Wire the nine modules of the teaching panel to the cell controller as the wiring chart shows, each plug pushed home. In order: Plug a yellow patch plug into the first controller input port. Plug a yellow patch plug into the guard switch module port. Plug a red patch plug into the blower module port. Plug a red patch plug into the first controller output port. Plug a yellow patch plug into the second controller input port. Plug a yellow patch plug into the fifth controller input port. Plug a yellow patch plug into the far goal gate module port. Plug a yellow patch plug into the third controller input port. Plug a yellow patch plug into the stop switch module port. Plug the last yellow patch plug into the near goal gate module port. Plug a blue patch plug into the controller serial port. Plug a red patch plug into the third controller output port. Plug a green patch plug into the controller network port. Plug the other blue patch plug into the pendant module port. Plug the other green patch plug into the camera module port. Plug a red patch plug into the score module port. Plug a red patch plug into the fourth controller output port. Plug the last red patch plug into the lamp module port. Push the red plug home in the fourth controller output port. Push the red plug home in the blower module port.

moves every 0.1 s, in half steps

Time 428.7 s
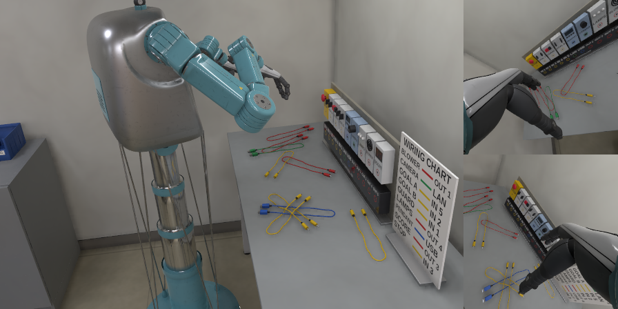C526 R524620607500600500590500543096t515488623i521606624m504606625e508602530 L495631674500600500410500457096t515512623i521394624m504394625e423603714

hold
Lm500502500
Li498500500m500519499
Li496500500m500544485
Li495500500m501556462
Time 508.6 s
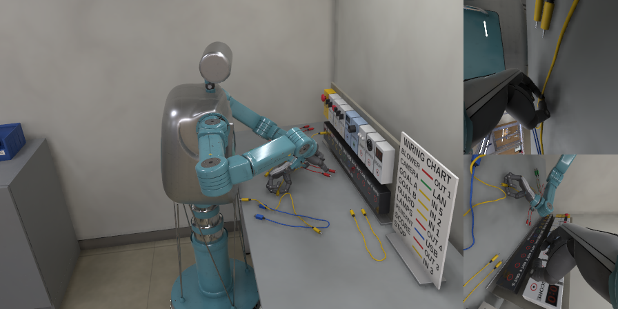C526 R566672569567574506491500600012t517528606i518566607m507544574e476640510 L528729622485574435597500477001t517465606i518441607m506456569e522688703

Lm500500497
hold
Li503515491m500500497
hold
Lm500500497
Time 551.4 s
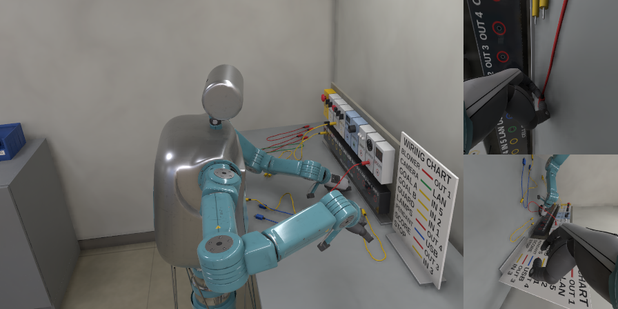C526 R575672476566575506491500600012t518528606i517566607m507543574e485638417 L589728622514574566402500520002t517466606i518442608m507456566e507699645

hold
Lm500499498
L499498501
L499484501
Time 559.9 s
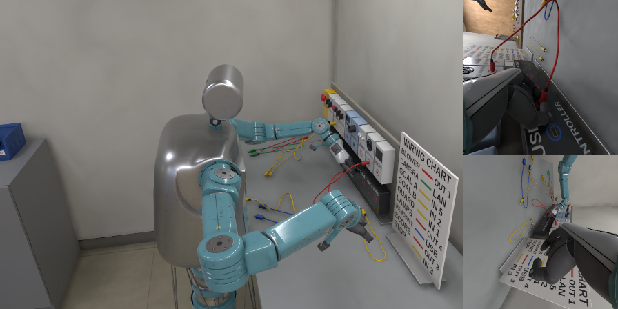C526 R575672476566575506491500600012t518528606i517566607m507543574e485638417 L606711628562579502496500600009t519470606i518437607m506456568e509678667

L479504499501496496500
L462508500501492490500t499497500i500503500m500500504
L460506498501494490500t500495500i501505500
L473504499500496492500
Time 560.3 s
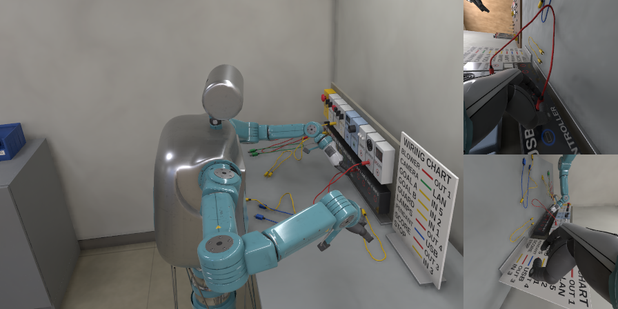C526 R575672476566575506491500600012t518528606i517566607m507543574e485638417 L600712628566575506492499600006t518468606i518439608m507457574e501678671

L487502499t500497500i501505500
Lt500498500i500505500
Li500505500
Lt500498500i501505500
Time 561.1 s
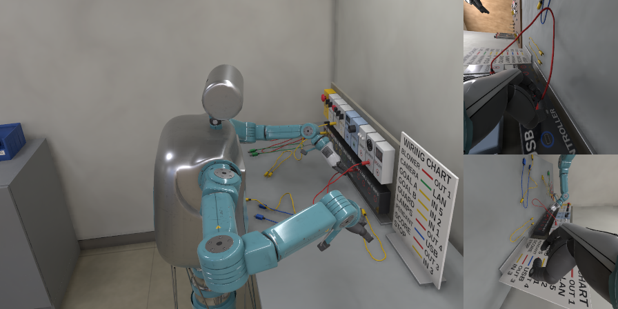C526 R575672476566575506491500600012t518528606i517566607m507543574e485638417 L598712628567574506491500600000t518464606i519445608m507457574e499679672

L509498503t502484491i503516490m500500497
L511496503m500500497
L516496501m500500497
L518496504m500500497
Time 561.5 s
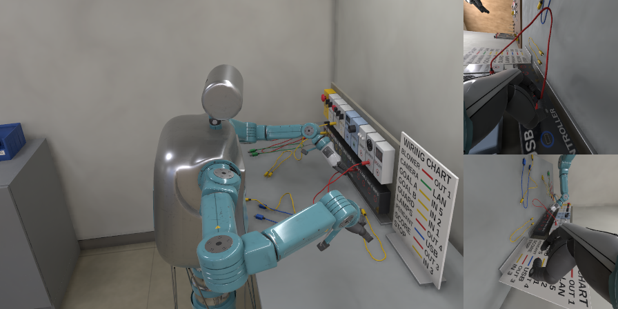C526 R574672476566574506491500600012t518528606i517566607m507543574e485638417 L599712628566575506492500600000t518462605i519447607m507456570e500679671

L520494505m500500497
L521494504
L520494502m500500497
L523494505
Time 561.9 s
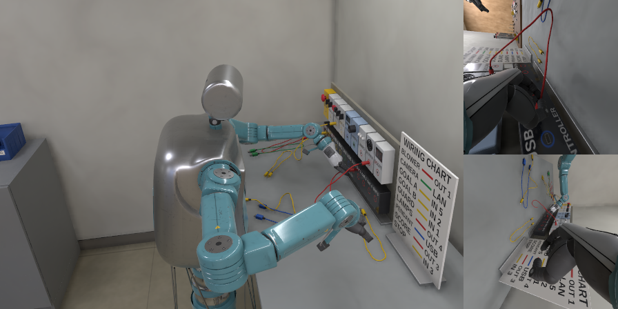C526 R574672476566574506491500600012t518528606i517566607m507543574e485638417 L600713628566575506492500600000t518462604i519447607m507456567e502679670

Lm500500497
hold
hold
L514494505t501488495i502512494m500499500
L507496504t500496499i501502498m500499503
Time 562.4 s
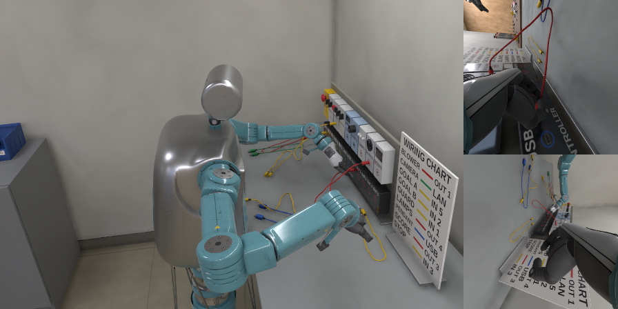C526 R574672476566574506491500600012t518528606i517566607m507543574e485638416 L600713628566575506492500600000t518462604i519447606m507456564e502679670

L504498501500500500500t499506502i498491501m499500509
L500498500t499509503i498487501m499501509
L486492498t499509501i498487501m500500507
L466480495500500500500t499508502i499492501m500500502
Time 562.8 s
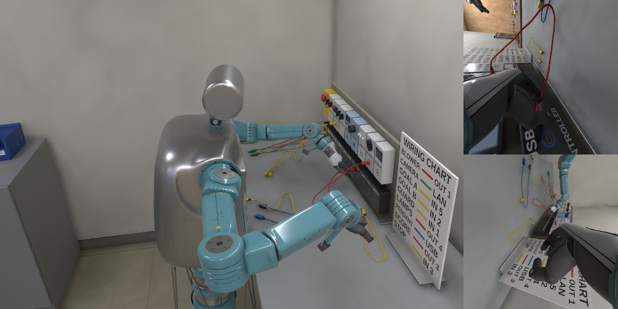C526 R575672476566575506491500600012t518528606i517566607m507543574e485638417 L599712628566574506492500600008t518469606i518436607m506457573e500679671

L446464496t499503500i499498500m500500501
L435452490500498500500i500501500
L436444472500490500500
L446442452500480500500
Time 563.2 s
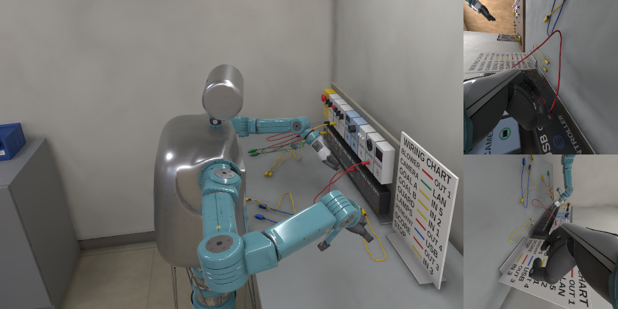C526 R575672476566575506491500600012t518528606i517566607m507543574e485638417 L586702625567574508488499599012t517472606i517434607m506457574e492672678

L466446437499472501500
L481454430499466501500
L488458425499464501500
L492458424499464499500
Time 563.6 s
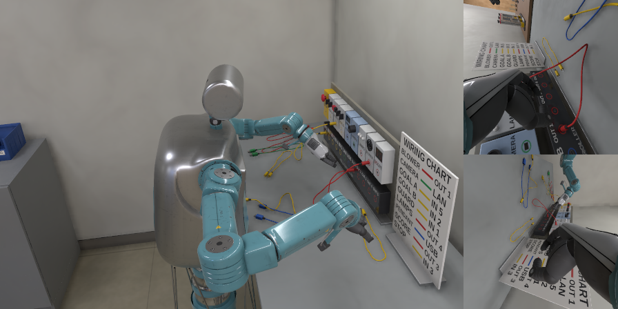C526 R575672476566575506491500600012t518528606i517566607m507543574e485638417 L581692611563574523466499594012t517472606i518434607m506457574e499677673

L495464418499462499500
L501472412500462500500
L506480406500464500500
L513488402500466500500
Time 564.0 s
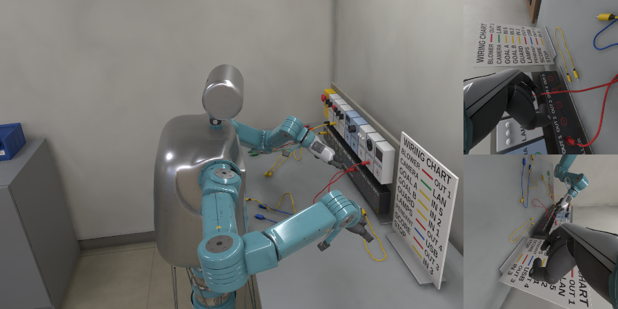C526 R575672476566575506491500600012t518528606i517566607m507543574e485638417 L580685593554574539442500581012t517472606i518434607m506457574e519684652

L519498402500468500500
L525506407500468500500
L525514424500466500500
L523520447500466500500
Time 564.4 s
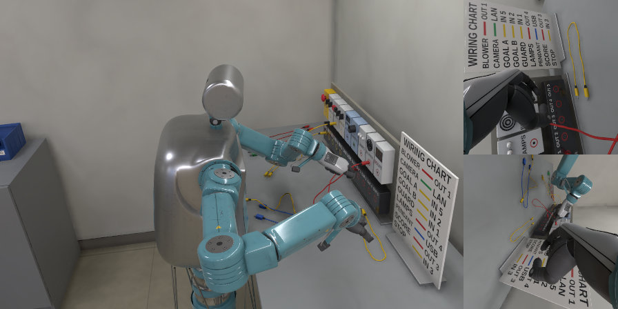C526 R575672476566575506491500600012t518528606i517566607m507543574e485638417 L585686575543574551423500564012t517472606i518434607m506457574e532685626

L520526470500466500500
L518528487501466499500
L516528501501464499500
L514530511500464500500
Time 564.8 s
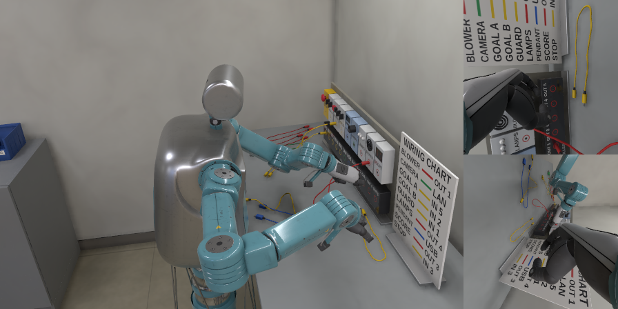C526 R575672476566575506491500600012t518528606i517566607m507543574e485638417 L588692571528574561409500541012t517472606i518434607m506457574e533685614

L515532517500466500500
L515532517500466500500
L515532517500464500500
L515534517500464500500
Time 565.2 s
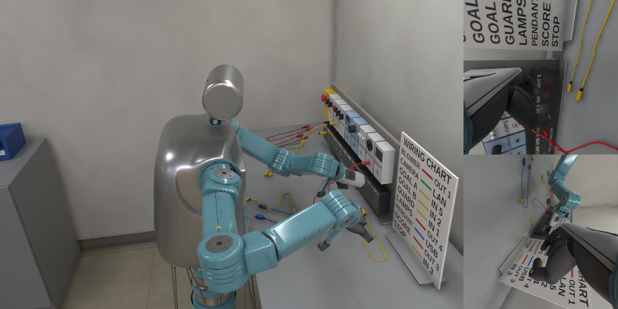C526 R575672476566575506491500600012t518528606i517566607m507543574e485638417 L590699575510574566401500516012t517472606i518434607m506457574e533685609

L513550515500468500500e502496486
L512566514499472499500e506492497
L507566510499482499500e503494503
L503554506e502498504
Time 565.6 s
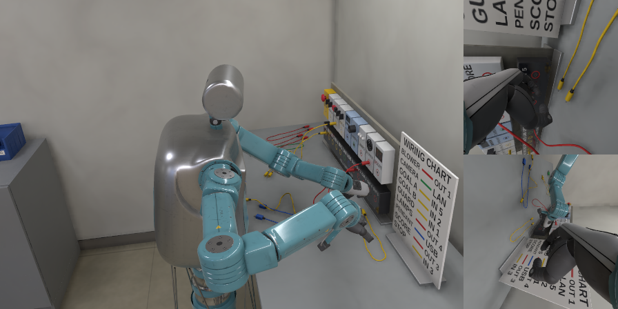C526 R575672476566575506491500600012t518528606i517566607m507543574e485638416 L592711578497574567400500495012t517472606i518434607m506457574e534684607

L501532501500498500500e503498506
Le506494506
L501502499
Le504492507
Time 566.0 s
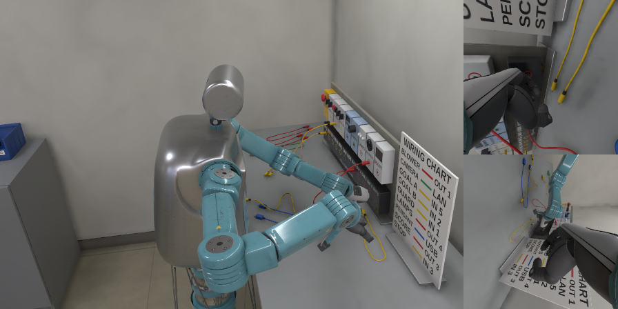C526 R575672476566575506491500600012t518528606i517566607m507543574e485638417 L593715578496574567400500494012t517472606i518434607m506457574e534683607

hold
hold
hold
L499518501499504501500
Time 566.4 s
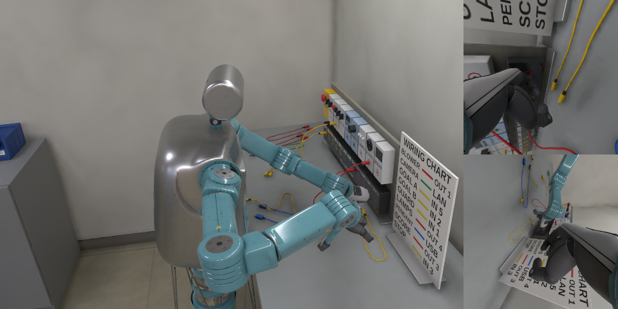C526 R575672476566575506491500600012t518528606i517566607m507543574e485638417 L593715578496574567400500494012t517472606i518434607m506457574e535683608

L499534501499506501500
L500540500
L500538500500502500500
L497532500500502500500
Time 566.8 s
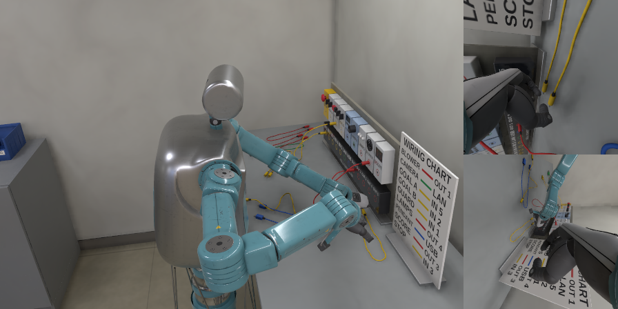C526 R575672476566575506491500600012t518528606i517566607m507543574e485638417 L592723578498574567400500497012t517472606i518434607m506457574e533686608

L497524500
L494514500
L489508500
L489506500
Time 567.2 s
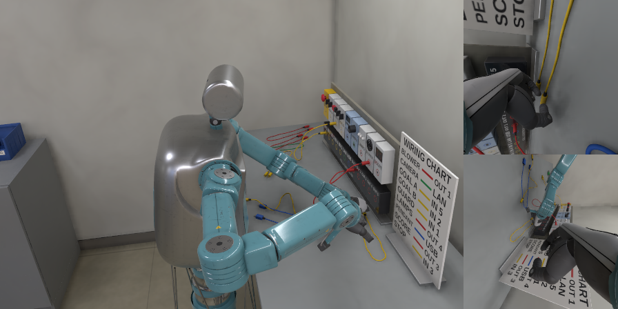C526 R575672476566575506491500600012t518528606i517566607m507543574e485638417 L591727578498574567400500498012t517472606i518434607m506457574e531688609

L490508499
L494510500
L497512500
L500510500
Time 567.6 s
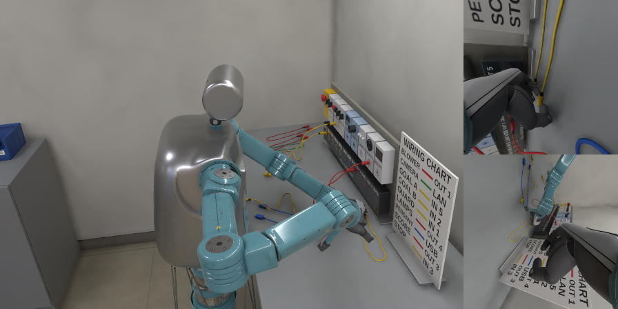C526 R575672476566575506491500600012t518528606i517566607m507543574e485638417 L590729578498574567400500497012t517472606i518434607m506457574e530689609

hold
Lt501500500
Lt501497500i500502500
Lt501495500i500504500
hold
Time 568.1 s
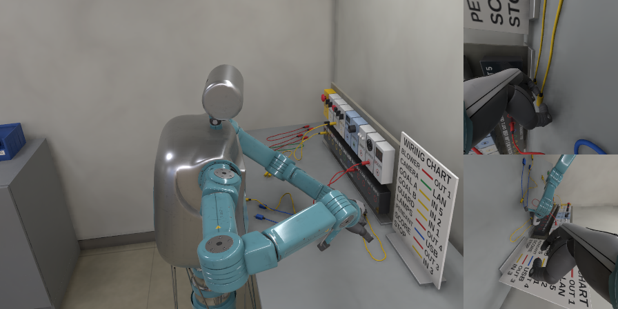C526 R575672476566575506491500600012t518528606i517566607m507543574e485638417 L590729578498574567400500497010t517470606i518435607m506457574e530689609

Li501504500
Li501504501
Li500504501
Lt500498500i500504500
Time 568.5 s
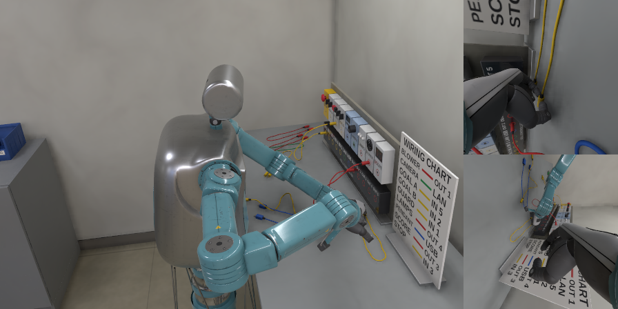C526 R575672476566575506491500600012t518528606i517566607m507543574e485638417 L590728578499575567400500498005t517467606i518439608m506457574e530689609

Lt500497500i500505500
hold
Lt501500500i500500501
Lt501496497i501505497m500500499
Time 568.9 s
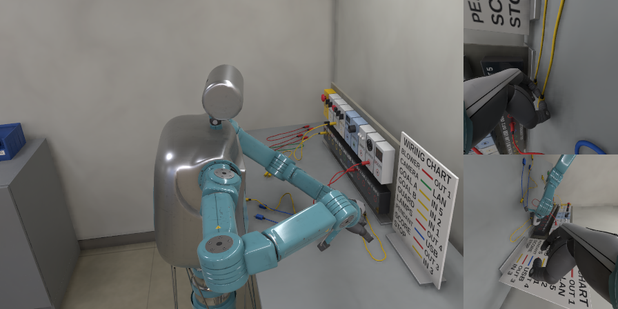C526 R575672476566575506491500600012t518528606i517566607m507543574e485638417 L590728578499575567400500497002t517466606i518441608m506457574e530689609

Lt501490494i502510494m500500497
Lt502486492i503514491
Li503514492m500500497
Lt502485493i503515492m500500497
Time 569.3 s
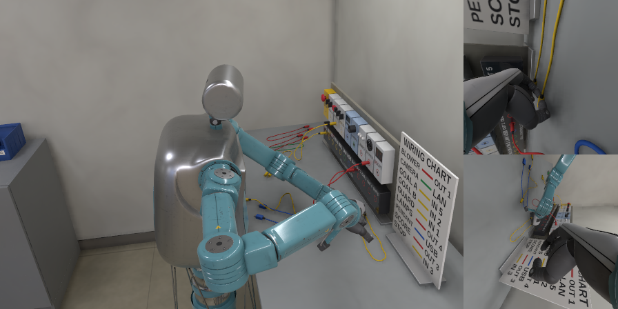C526 R575672476566575506491500600012t518528606i517566607m507543574e485638417 L590729578498575567400500497001t518465605i518441607m506457570e530689609

Lt502485492m500500497
Lm500500497
Lm500500497
hold
Li503515491m500500497
hold
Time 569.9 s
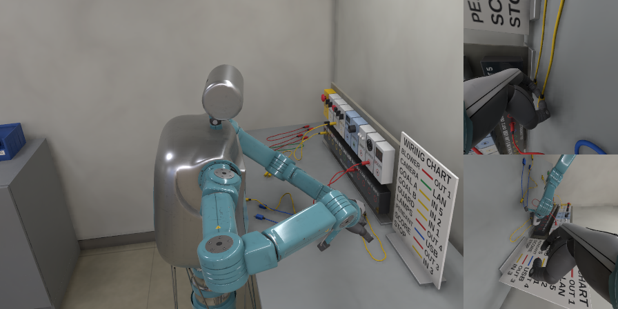C526 R575672476566575506491500600012t518528606i517566607m507543574e485638417 L590728578498575567400500497001t518465606i519441608m506457565e530689609

L499504501
L499490501m500499498
L497474500500502500500
L498448496500508500500t501487493i502513492
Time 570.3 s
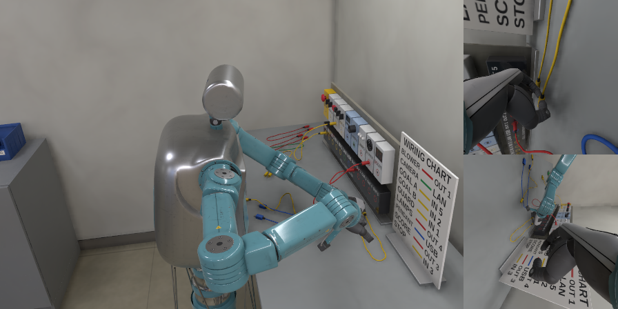C526 R575672476566575506491500600012t518528606i517566607m507543574e485638417 L590725578499575567400500499001t518465606i519441608m506456563e531688609

L497430489500514500500t500491495i501510494m500499499e519474515
L492420482500522500500t500494497i500507496
L491418478500528500500t501493497
L491418475501530501500t501491495i502509495
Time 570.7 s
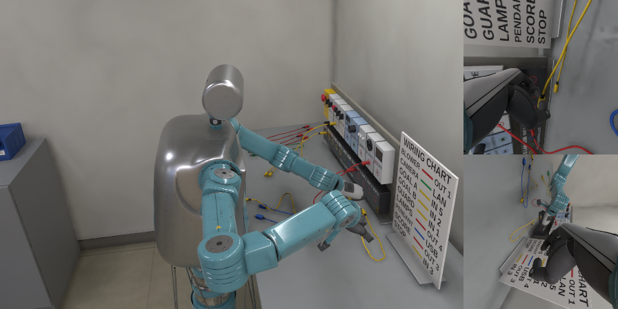C526 R575672476566575506491500600012t518528606i517566607m507543574e485638416 L589708574511575565401500517002t518465606i518442608m506455562e535683613

L491418475501532501500t501489494i502510494
L491418478500532500500t501490495i502510495
L490418479500532500500t500494497i501507497e520464514
L491418480500530500500e520460511
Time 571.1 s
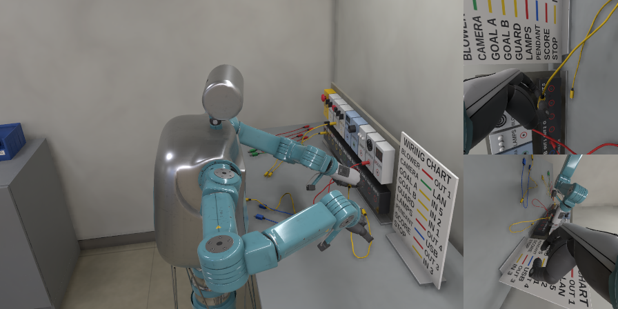C526 R575672476566575506491500600012t518528606i517566607m507543574e485638417 L587690569527574561408500540002t518465606i518442608m506455562e539676616

L491418483500528500500e519458509
L493416487500526500500e522444515
L493414490500526500500e526428522
L493414493500524500500t501493496i502507495e523418525
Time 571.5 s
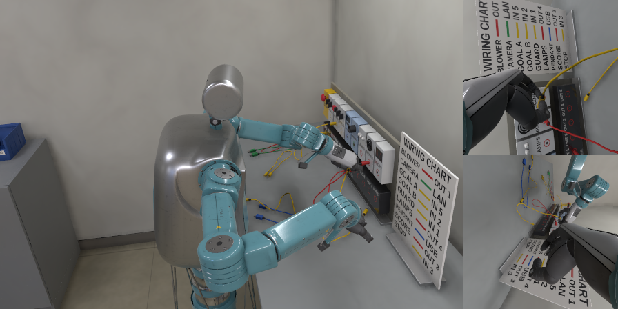C526 R575672476566575506491500600012t518528606i517566607m507543574e485638417 L586672566539574555418500558002t518465606i518442608m506455562e543664619

L491416497500522500500e518414528
L491416497499522501500t501491496i502509495e511412529
L491416497499522501500t501494497i501506497e505412530
L494414497500524500500t501492496i501508496e499410530
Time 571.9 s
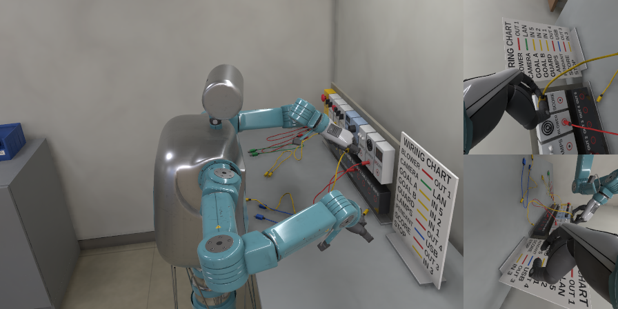C526 R575672476566575506491500600012t518528606i517566607m507543574e485638416 L584653565547574547429500570002t518465606i519442608m506455562e546645625

L493414499500524500500t501493497i501507496e494416527
L493414499499522501500e491432521
L493414499499524501500t500494497i500506496
L493414499500526500500t501492496i501508495
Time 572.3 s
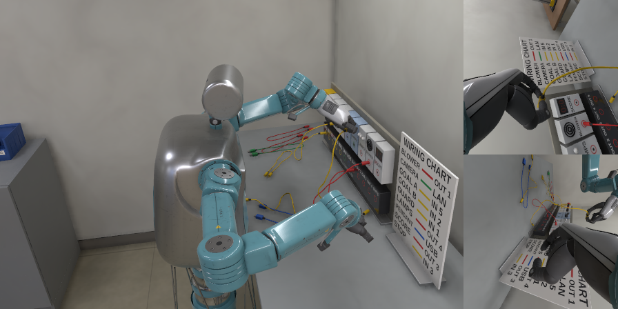C526 R575672476566575506491500600012t518528606i517566607m507543574e485638416 L583635564555575538443500582002t518465606i519442608m506455562e544630630

L493414502500526500500t501490495i501509494
L493416502500526500500t501488494i502511494
L493416502500528500500t501487493i502512493
L493414502500528500500t501485492i503514492
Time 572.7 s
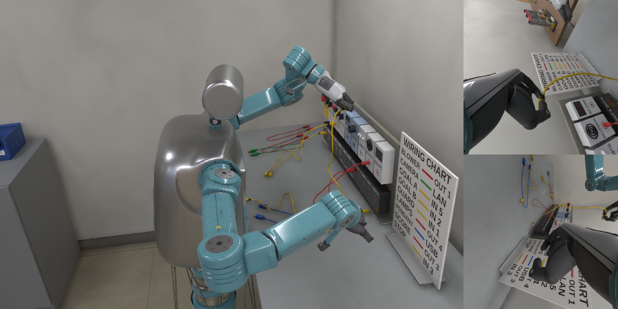C526 R575672476566575506491500600012t518528606i517566607m507543574e485638417 L582616564561575526461500592002t518465606i518442608m506455562e543622631

L492414500499530499500t501485491i503514491
L487416502499532499500t501483491i503515491
L482418505500532500500
L472426506500534500500
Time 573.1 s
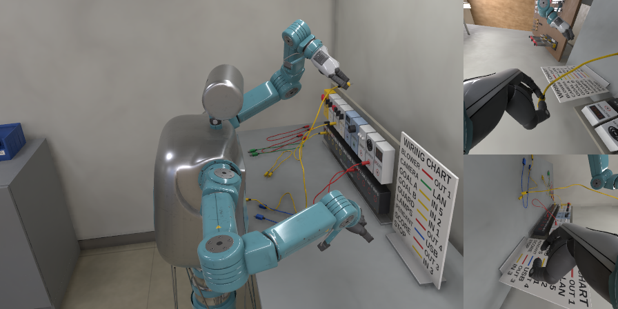C526 R575672476566575506491500600012t518528606i517566607m507543574e485638417 L578598564566575511484500599002t517465606i519441608m506455562e540614630

L462438508500536500500
L451452511500536500500t503485491i503516489
L439462511500536500500
L431474512500536500500
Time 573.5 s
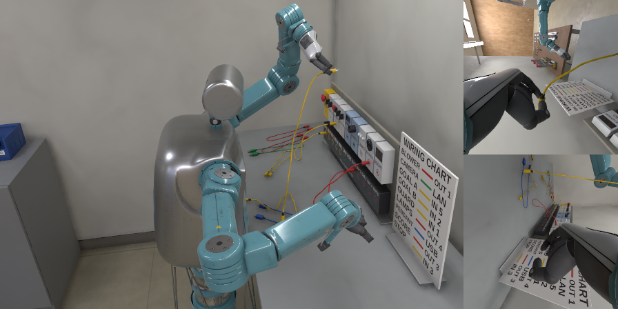C526 R575672476566575506491500600012t518528606i517566607m507543574e485638417 L567589565566574492511500599002t518465606i518442608m506455562e538610630

L424482513500534500500
L423488515500534500500e487494531
L425492515500534500500e485492533
L438494513501528501500
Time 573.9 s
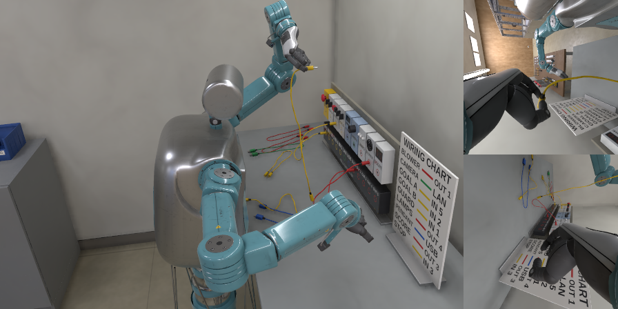C526 R575672476566574506491500600012t518528606i517566607m507543574e485638417 L551586568563574476536500593002t518465606i518442608m506455562e536609636

L454496508501520501500
L476500502
Lt501488493i503513492
L500500500500502503500t501492496i502509495
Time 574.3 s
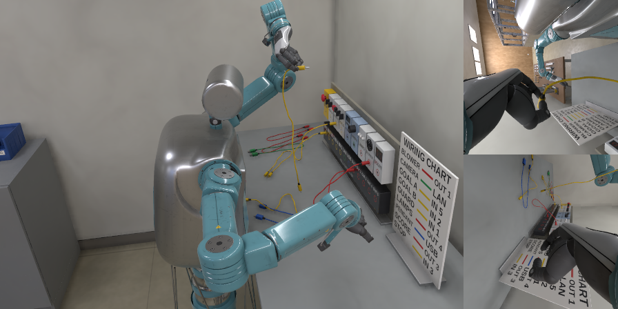C526 R575672476566575506491500600012t518528606i517566607m507543574e485638417 L546586568561574472541500591002t518465606i518442608m506455562e536609636

Lt500493496
L500500500500500500500i501508495
Li501508495
hold
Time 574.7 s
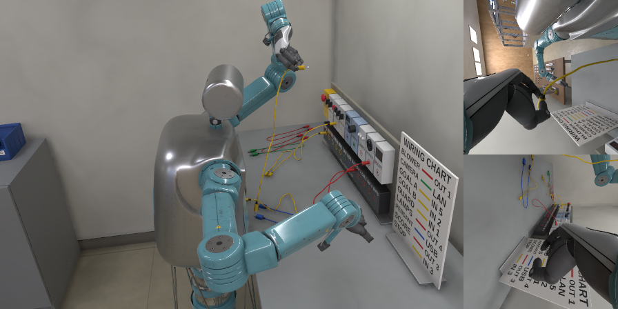C526 R575672476566575506491500600012t518528606i517566607m507543574e485638417 L546585568561574472542500591002t518465606i518442608m506455562e536609636

hold
hold
hold
hold
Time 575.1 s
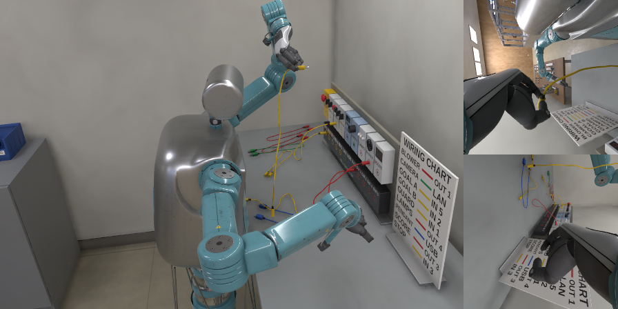C526 R575672476566575506491500600012t518528606i517566607m507543574e485638417 L546586568561574472542500591002t518465606i518442608m506455562e536609636

hold
hold
hold
B500504500
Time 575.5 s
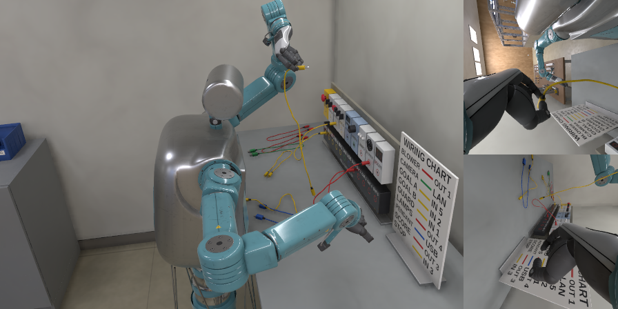C526 R575672476566575506491500600012t518528606i517566607m507543574e485638417 L546586568561574472542500591002t518465606i518442608m506455562e536609636

B500512500
B500523500
B500535500
B499545500
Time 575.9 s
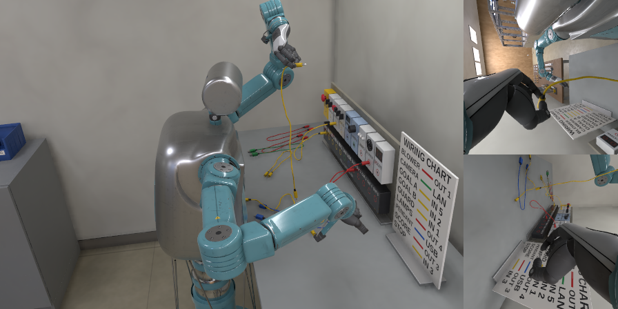C526 R574672488566575506491500600012t518528606i517566607m507543574e484638426 L545586580561574472542500591002t518465606i518442608m506455562e535609645

B499552500
B499558500
B500562500
B500564500
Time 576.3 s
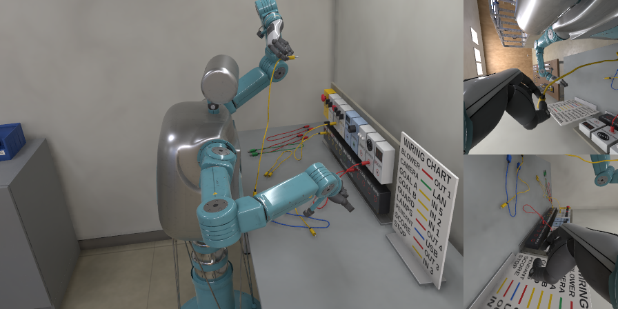C526 R571672514566575506491500600012t518528606i517566607m507543574e482638451 L542586607561574472542500591002t518465606i518442608m506455562e533609671

B499563500
B499560500
B500556500
B500549500
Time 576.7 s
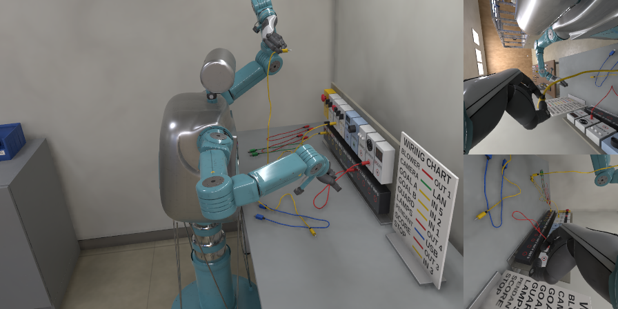C526 R569672541566575506491500600012t518528606i517566607m507543574e479638478 L540585633561574472542500591002t518465606i518442608m506455562e530609698

B499540500
B499530500
B500519500
B500508500
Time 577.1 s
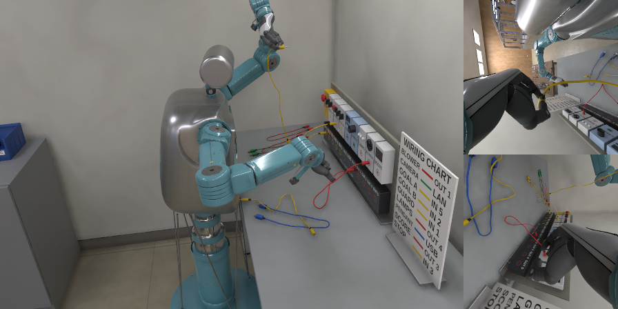C526 R568672553566575506491500600012t518528606i517566607m507543574e478638492 L539585645561574472542500591002t518465606i518442608m506455562e529609712

hold
hold
hold
hold
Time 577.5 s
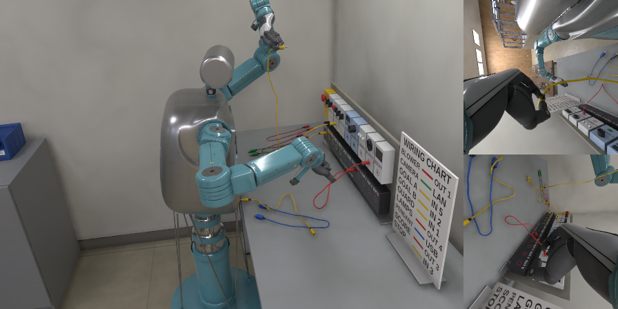C526 R568672552566575506491500600012t518528606i517566607m507543574e478638492 L539586644561574472542500591002t518465606i518442608m506455562e529609712

hold
hold
hold
hold
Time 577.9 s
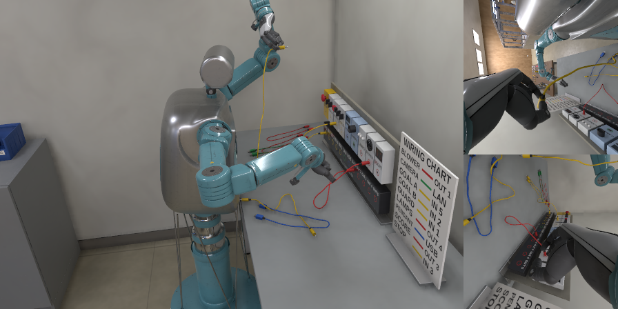C526 R568672552566575506491500600012t518528606i517566607m507543574e478638492 L539586644561574472542500591002t518465606i518442608m506455562e529609712

hold
hold
hold
hold
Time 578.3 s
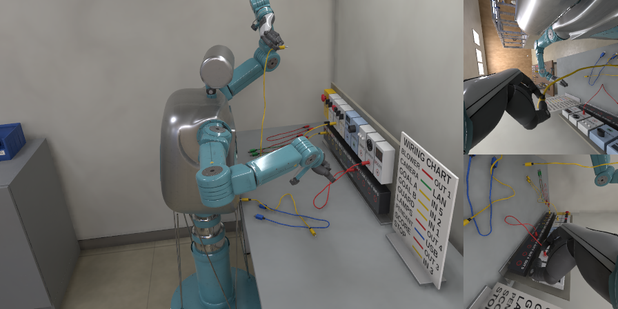C526 R568672552566575506491500600012t518528606i517566607m507543574e478638492 L539586644561574472542500591002t518465606i518442608m506455562e529609712

L503502500
L513508498
L527516498500498500500
L547526495500494500500
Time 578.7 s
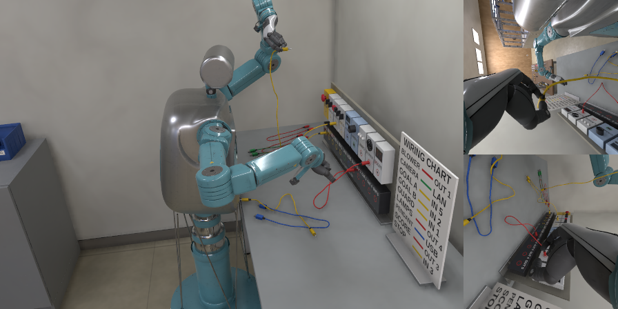C526 R568672552566575506491500600012t518528606i517566607m507543574e478638492 L543588644561574473541500591002t518465606i518442608m506455562e530611712

L564538494500494500500
L572552497500492500500
L574564504500492500500
L558576517500490500500
